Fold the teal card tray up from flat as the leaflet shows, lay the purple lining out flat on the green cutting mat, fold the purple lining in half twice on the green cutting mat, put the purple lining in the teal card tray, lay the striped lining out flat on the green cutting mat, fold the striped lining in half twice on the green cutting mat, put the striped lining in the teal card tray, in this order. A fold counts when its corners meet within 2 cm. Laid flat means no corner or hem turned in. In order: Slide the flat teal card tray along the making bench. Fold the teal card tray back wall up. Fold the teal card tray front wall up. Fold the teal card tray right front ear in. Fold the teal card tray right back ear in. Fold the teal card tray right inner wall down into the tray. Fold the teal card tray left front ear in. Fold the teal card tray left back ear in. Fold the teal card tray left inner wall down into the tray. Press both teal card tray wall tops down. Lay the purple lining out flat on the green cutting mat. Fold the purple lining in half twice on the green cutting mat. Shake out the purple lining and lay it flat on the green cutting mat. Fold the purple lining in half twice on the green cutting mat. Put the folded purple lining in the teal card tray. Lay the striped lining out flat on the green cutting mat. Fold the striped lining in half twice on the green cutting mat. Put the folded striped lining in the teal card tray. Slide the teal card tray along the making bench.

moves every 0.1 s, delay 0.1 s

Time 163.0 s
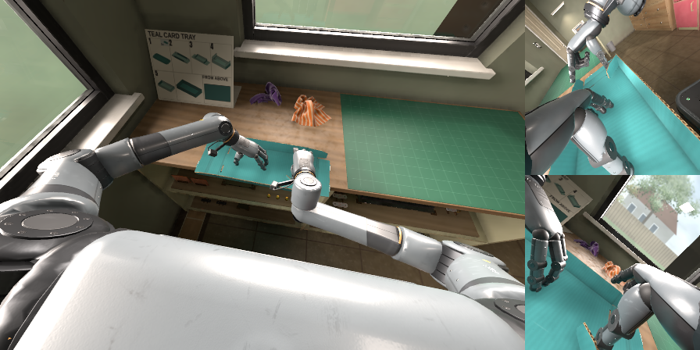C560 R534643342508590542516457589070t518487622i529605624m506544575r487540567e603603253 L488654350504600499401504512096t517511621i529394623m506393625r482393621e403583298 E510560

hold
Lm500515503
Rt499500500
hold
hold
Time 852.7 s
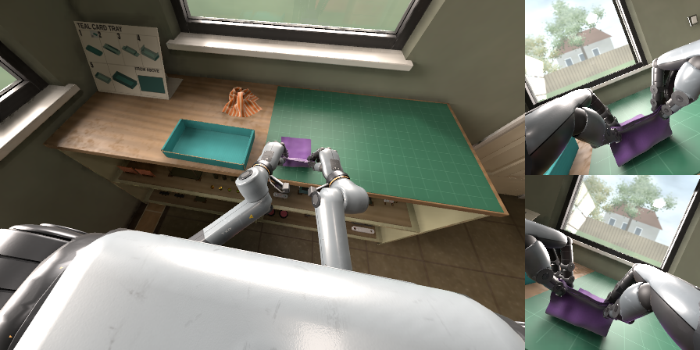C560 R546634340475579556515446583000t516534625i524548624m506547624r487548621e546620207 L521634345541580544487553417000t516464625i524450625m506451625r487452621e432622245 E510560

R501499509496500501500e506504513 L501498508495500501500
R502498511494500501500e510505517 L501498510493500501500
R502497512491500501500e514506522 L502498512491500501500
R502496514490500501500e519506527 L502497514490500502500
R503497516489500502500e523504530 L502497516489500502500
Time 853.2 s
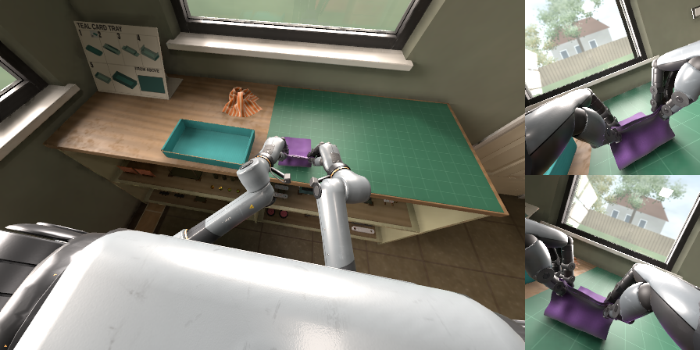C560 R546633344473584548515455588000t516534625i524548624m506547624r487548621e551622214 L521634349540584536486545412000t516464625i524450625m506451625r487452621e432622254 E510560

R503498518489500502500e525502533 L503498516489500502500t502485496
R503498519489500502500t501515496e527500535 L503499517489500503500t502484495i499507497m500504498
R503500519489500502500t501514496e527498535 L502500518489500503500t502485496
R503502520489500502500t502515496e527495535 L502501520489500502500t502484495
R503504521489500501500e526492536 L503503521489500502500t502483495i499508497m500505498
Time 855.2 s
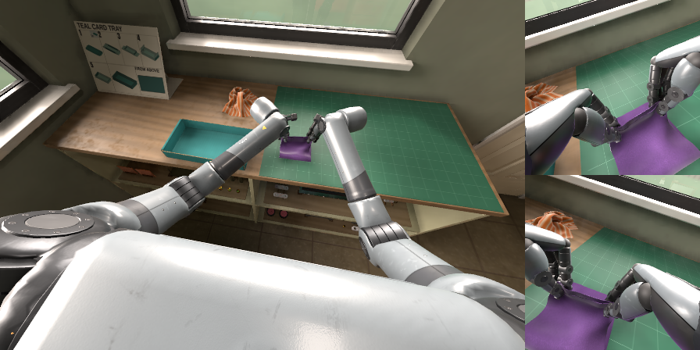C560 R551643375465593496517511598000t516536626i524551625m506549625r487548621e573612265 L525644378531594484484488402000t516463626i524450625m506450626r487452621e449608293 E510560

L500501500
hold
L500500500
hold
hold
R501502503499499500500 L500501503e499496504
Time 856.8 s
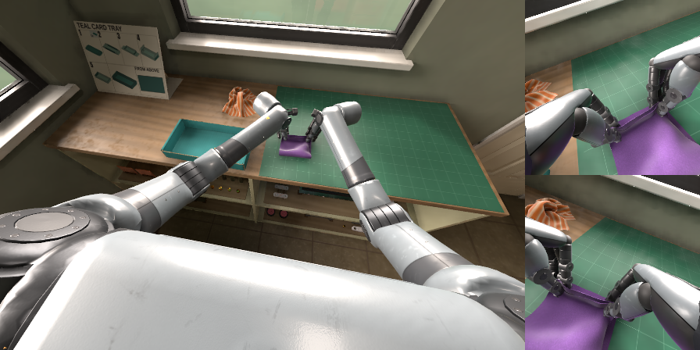C560 R552649381465593487517520597000t516536626i524551625m506549626r487548621e573606274 L526648384528593476484480403000t516464625i524450625m506451626r487452621e453602300 E510560

hold
Rt501512496m500497498 Lt501488496i500505498
Rt501505498i500501500m500504500r499507501 Lt501495498i500498500m500496499r499493501
Rt500491499i501514502m500516501r498520502 L500499500t501508499i501486502m500484500r498481501
R500499500t500482499i502522501m500527502r497528501 Lt501517498i502475500m500473501r498474500
Rt500480499i502520500m500520499r498520499 Lt501519499i502475500m500481500
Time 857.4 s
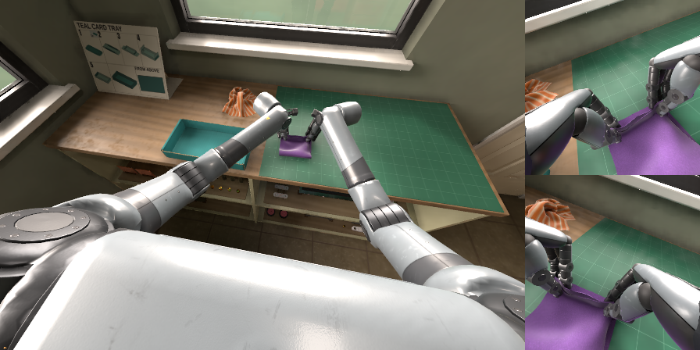C560 R552649381465593487517519597001t516537625i524554625m506554626r487555622e573606274 L526648384528593476484480403001t516465625i524449625m506446625r487445622e453602300 E510560

Rt500487499i501514499m500513498r499509498 Lt500513499i502484498m500488499r499490499
Ri501506499m500504498r500504499 Li501493499r500495499
Lr500498500
hold
hold
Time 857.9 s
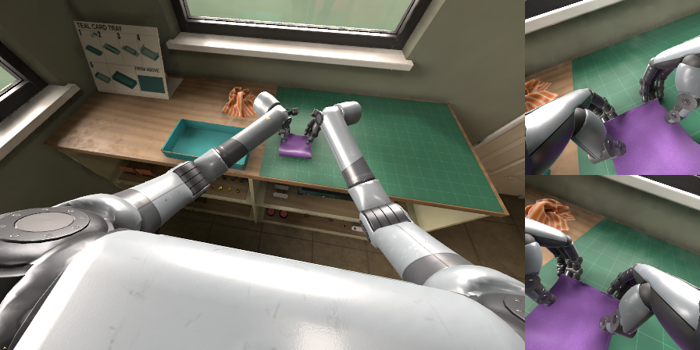C560 R552648381465593487517519597041t516517624i526575625m506576625r485576621e573606274 L526648384528593476484480403042t517483623i526424625m506425625r485424621e453602301 E510560

hold
R500499501 L500498501
R500497501 L500497501
R500495501 L500495501
R500494501 L500494501
R501491501 L499491501
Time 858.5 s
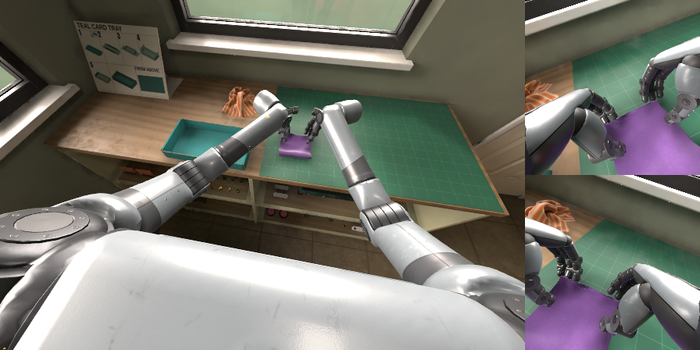C560 R552647381465593488517519597041t516517624i526575625m506576625r485576621e573606275 L526647384528593476484480403042t517483623i526424625m506425625r485424621e453602301 E510560

R502488500 L498488501
R504484498 L496484501e494495504
R505480497 L494481500
R506480495 L492480497
R507482494 L491482496
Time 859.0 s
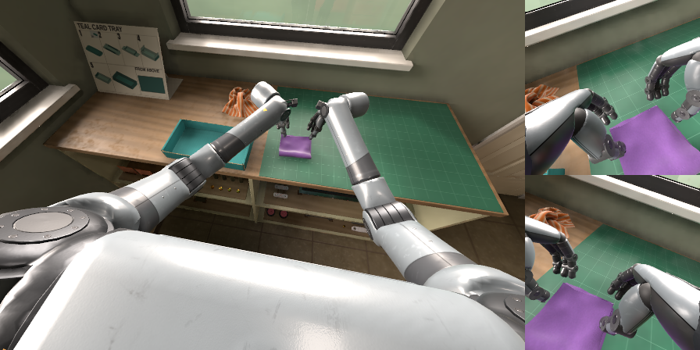C560 R553639380465593488517519597041t516517624i526575625m506576625r485576621e575605275 L524639385528593477484480403042t517483623i526424625m506425625r485424621e450600302 E510560

R506487494 L492487496
R505491495 L494491496
R503496497499500500500e506500499
R501498499 L499499499
L500500500
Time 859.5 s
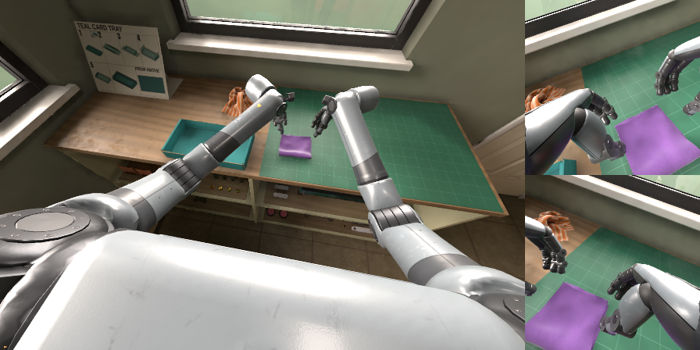C560 R556634378465593487517520597041t516517624i526575625m506576625r485576621e578605274 L521633383528593476484480403042t517483623i526424625m506425625r485424621e447601302 E510560

hold
hold
hold
L501499499
hold
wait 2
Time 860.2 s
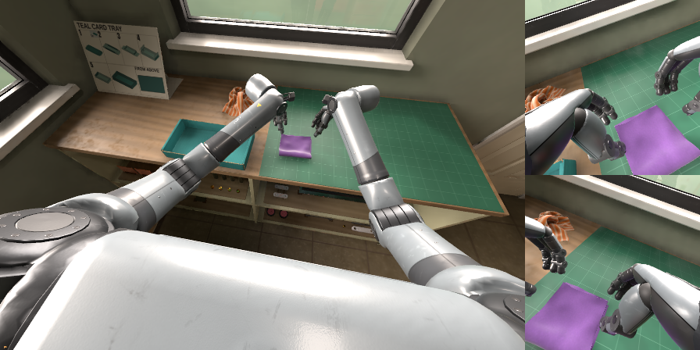C560 R556634378465593487517520597041t516517624i526575625m506576625r485576621e578605274 L521633383528593476484480403042t517483623i526424625m506425625r485424621e447601302 E510560

R499500499501498500500t500506500i499494500m500495500r500495500 L497499496502500500500t500502501i500497500m500497500r500497500
R498500499502496499500 L494497492504500500500
R496500499502493498500i499494500m500495500r500495500 L490496489506500499500t500502500
R495500498503490497500t500501500i500498500m500499500r500496500 L488496486509500499500
R494501498504487497500t501504499i500496499m500499500 L486496483511500499500
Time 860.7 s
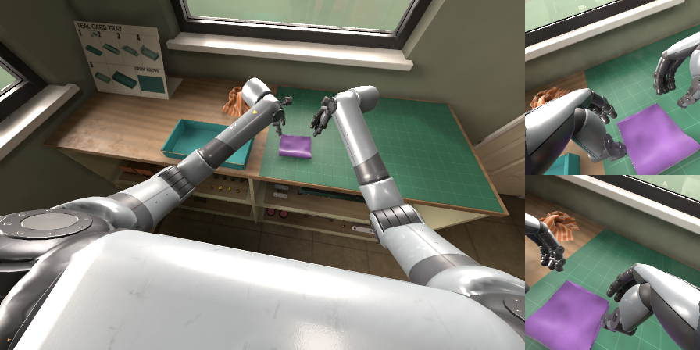C560 R555634378468594487509517598030t516523624i526569625m506570624r485571621e578605274 L518632379529594483484488402047t517485624i526422625m506422625r485421621e443604298 E510560

R495501498504486496500t500501500i500499500m500498500 L485496481512500499500
R495500498504486496500t500502500i500498500m500499500 L485496479513500498500
R494501497504486496500t501506499i500497499m500498499 L485496478513500498500
R493502497504486496500t500501500i500500499m500499500 L486497476512500498500
R493501498504486496500i500502500 L488498475512500499500e478508467
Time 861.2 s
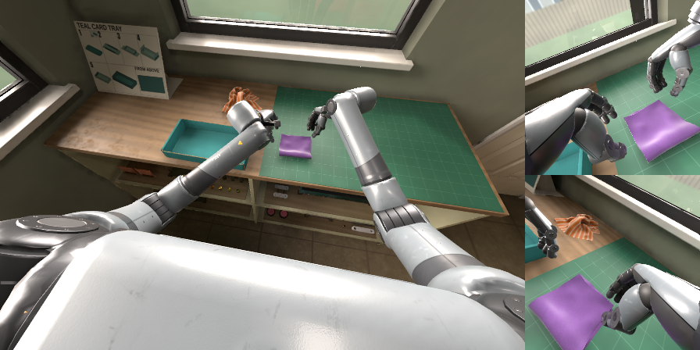C560 R552635376480597487482509598022t517528623i525565624m506568624r485569621e581604273 L509629368532594508485514402047t517485624i526422625m506422625r485421621e428614280 E510560

R494501498505486497500 L491500472513500499500
R494501498505486497500 L494502469513500499500
R494502497504486496500 L495503467513500499500
R494501498504485496500 L496503466513500498500
R494503498504485497500 L497504466513500498500
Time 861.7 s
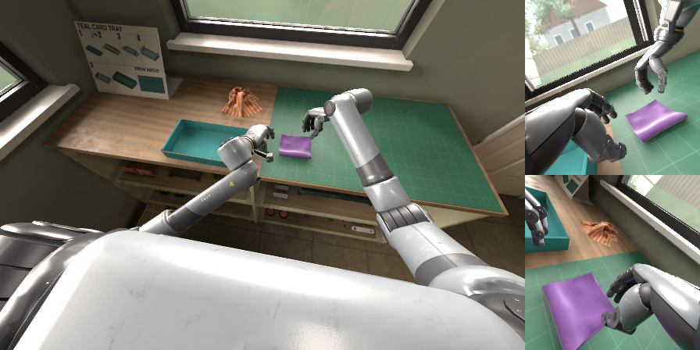C560 R549636375490599491456504590026t517526623i525568625m506568624r485569621e582603274 L506630352534589532486538409047t517485624i526422625m506422625r485421621e420618257 E510560

R494505498504486498500 L498505466513500499500
R494507498504486498500 L498505466513500499500e501499448
R493508498504486499500 L498505467513499498500
R493508499504486499500 L501507468513499498500
R493508498504486499500 L503510470512499498500e526491441
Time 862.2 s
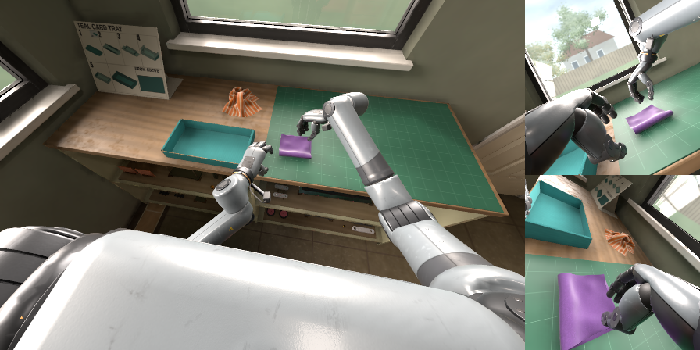C560 R546639375495600496436499577026t517526623i525568625m506568624r485569621e583602274 L504631336535579551488558419047t517485624i526422625m506422625r485421621e421618233 E510560

R495508498504487499500 L506512474511500499500e519490457
R496508499503489500500 L508516478509501499500e497493484
R496508500503490500500 L509517481508501499500
R495511500502492499500 L511518480510500498500
R496514500502494499500 L513520478512500498500
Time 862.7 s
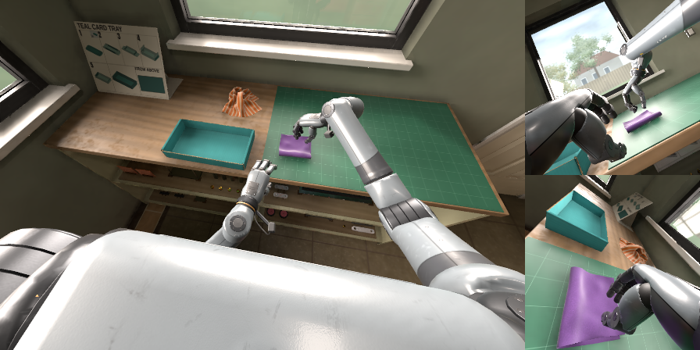C560 R544644375496600502420496561026t517526623i525568625m506568624r485569621e583601275 L508637323536567565489572432047t517485624i526422625m506422625r485421621e423614217 E510560

R498515499501496500500 L516521479513500498500
R500514499 L518521482512500498500
R500509500 L520522487511500499500
L521522492510500499500
L520521496509499499500
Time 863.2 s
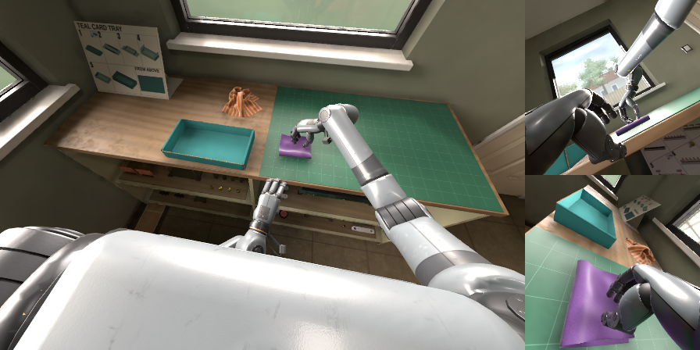C560 R543650374497600503418496557026t517526623i525568625m506568624r485569621e581602276 L518648314537549579492586450047t517485624i526422625m506422625r485421621e420617230 E510560

L519519497507499499500
L516515498505500500500
L512511499504500500500
L507506500
L502502500e504500498
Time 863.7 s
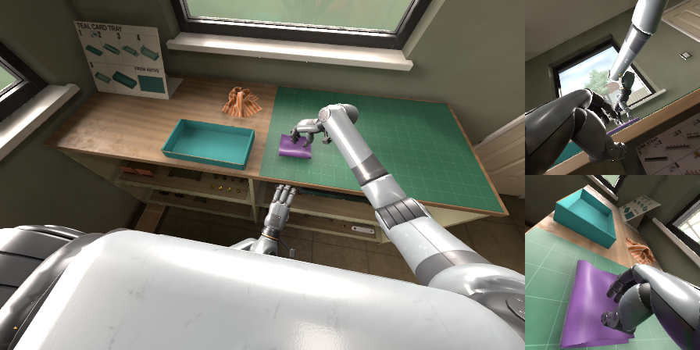C560 R543650375497600503418496557026t517526623i525568625m506568624r485569621e581602276 L526656313537539585494592461047t517485624i526422625m506422625r485421621e431621238 E510560

hold
hold
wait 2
L499501500
L499501501
hold
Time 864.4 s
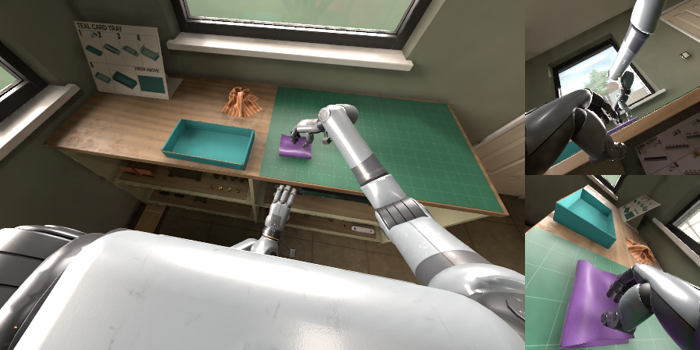C560 R543650374497600503418496557026t517526623i525568625m506568624r485569621e581602275 L526657313537539584494592460047t517485624i526422625m506422625r485421621e432622237 E510560

hold
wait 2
R500501500
hold
R500501500
R500501500
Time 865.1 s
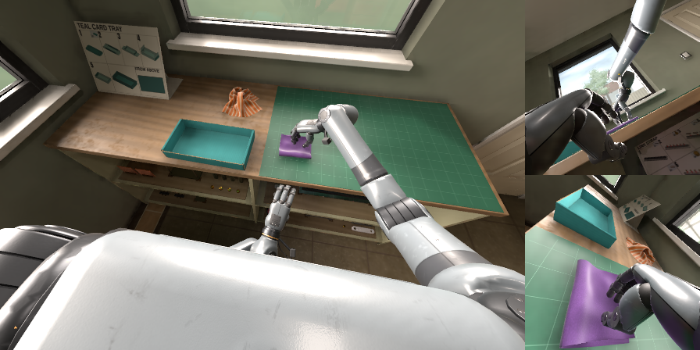C560 R543651375497600503418496557026t517526623i525568625m506568624r485569621e581602276 L526657314537539584494592460047t517485624i526422625m506422625r485421621e432622237 E510560

R500502499
R500502498
R499501497
R499501495
R499502493
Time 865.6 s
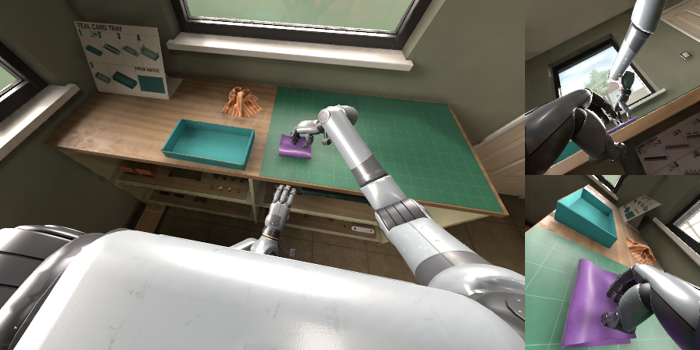C560 R542651374497600503418495557026t517526623i525568625m506568624r485569621e582603274 L526657314537539584494592460047t517485624i526422625m506422625r485421621e432622237 E510560

R499502493
R499502493
R499502492t501499501
R499502491
R499502490
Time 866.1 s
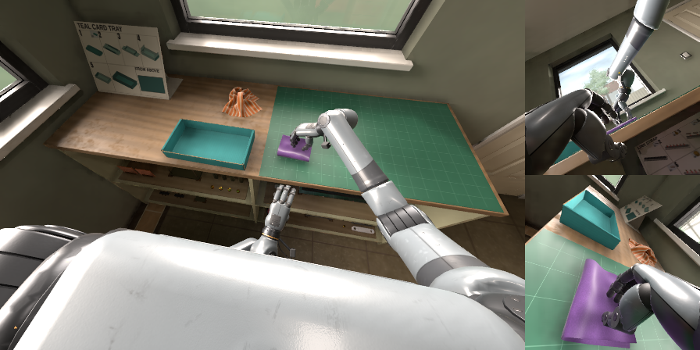C560 R542651370497600503418495557025t516526623i525568625m506568624r485569621e583604272 L526657314537539584494592460047t517485624i526422625m506422625r485421621e432622237 E510560

R499502490
R499502490
R499503490t501498500
R499502489
R498502489t502497500
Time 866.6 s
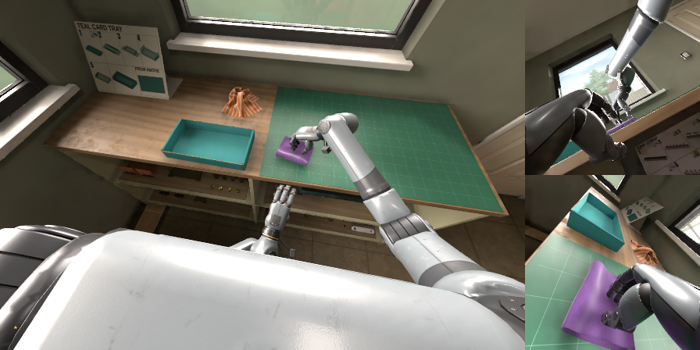C560 R541651365497600503418495557025t516526624i525568625m506568624r485569621e585607266 L526657314537539584494592460047t517485624i526422625m506422625r485421621e432622237 E510560

R499502489
R499502489
R499502489
R498502489
R498502489t500499501
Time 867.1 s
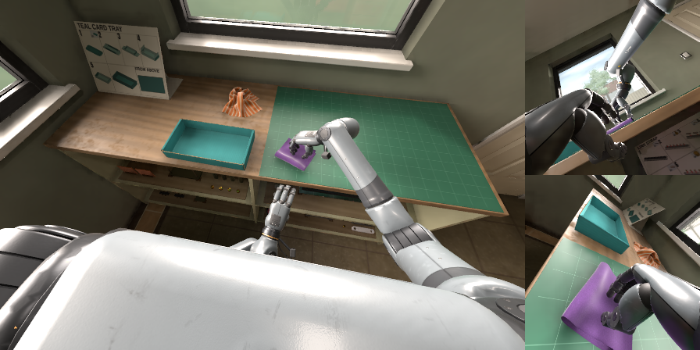C560 R540651359497600503418496557026t517525623i525568625m506568624r485569621e586609262 L526657314537539584494592460047t517485624i526422625m506422625r485421621e432622237 E510560

R498502488
R499502488
R499502489
R499502489
R499502489
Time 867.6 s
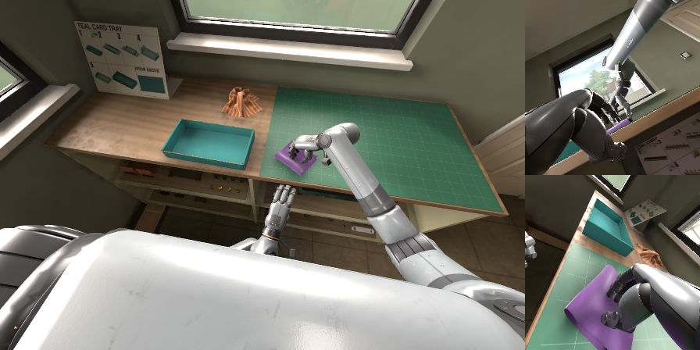C560 R539651354497600503418495557026t517525624i525568625m506568624r485569621e587611258 L526657314537539584494592460047t517485624i526422625m506422625r485421621e432622237 E510560

R499502489t501499500
R499502489
R499502490
R498502490
R499502490
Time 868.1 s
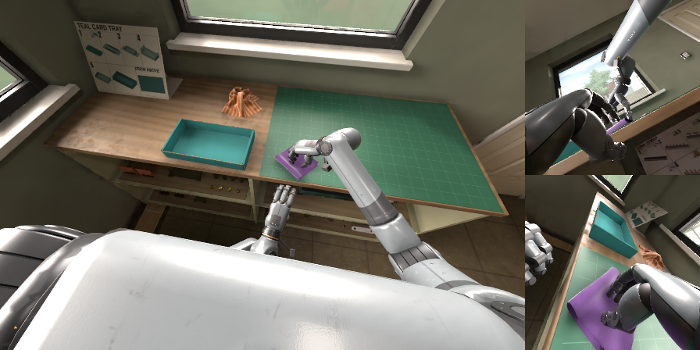C560 R538651349497600503418495557026t517526624i525568625m506568624r485569621e588612253 L526657314537539584494592460047t517485624i526422625m506422625r485421621e432622237 E510560

R499502491
R499502491t500498500
R499502491
R499502492
R499502492
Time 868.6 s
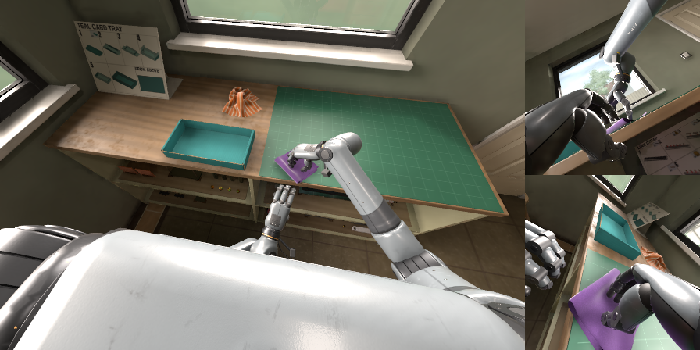C560 R538651344497600503418495557026t517525624i525568625m506568624r485569621e589613249 L526657314537539584494592460047t517485624i526422625m506422625r485421621e432622237 E510560

R499502493t501499500
R499502494
R500502495
hold
hold
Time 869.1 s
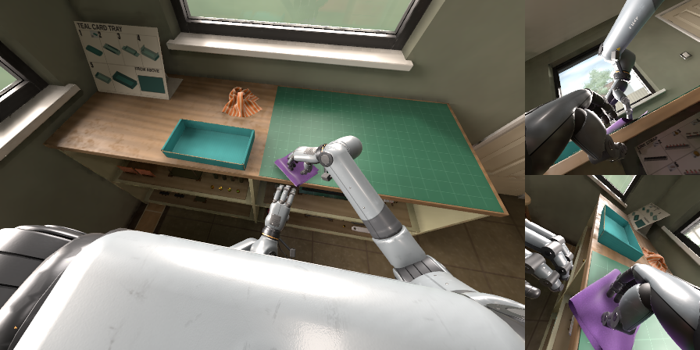C560 R537651341497600503418495557026t517525623i525568625m506568624r485569621e590614246 L526657314537539584494592460047t517485624i526422625m506422625r485421621e432622237 E510560

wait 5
R500503499
hold
hold
R500504500
R500504500500499500500t501499501
R501503499499497500500
R502504498499495500500 L500500500
R502504499500494500500
